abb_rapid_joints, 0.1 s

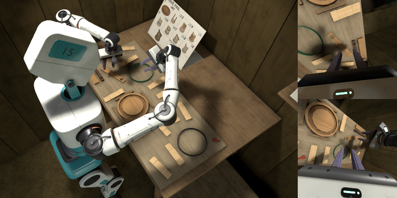R joints 103 13 -88 67 -48 79 -140, 478 81 243, -23 57 -79, -15 78 61, 30. L joints 110 56 -102 123 -79 103 -34, 348 285 127, -10 24 -97, -98 14 13, 46. Torso joints 379. Base. Camera 2 -705 1299, 30 47 -83, 84 -54 0
T_ROB_R: MoveAbsJ [103.3,13.5,-88.4,66.5,-47.9,78.9,-139.9], vmax, fine, tool0;
T_ROB_R: g_MoveTo 30.0;
T_ROB_L: MoveAbsJ [109.8,56.2,-102.1,122.7,-79.2,102.6,-33.6], vmax, fine, tool0;
T_ROB_L: g_MoveTo 45.6;
Set_torso [379.4];
Set_base [0.0,0.0,0.0];

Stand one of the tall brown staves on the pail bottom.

T_ROB_R: MoveAbsJ [103.3,13.5,-88.4,66.6,-48.0,78.9,-139.9], vmax, fine, tool0;
T_ROB_L: MoveAbsJ [109.2,55.8,-105.5,121.8,-81.8,101.1,-25.6], vmax, fine, tool0;
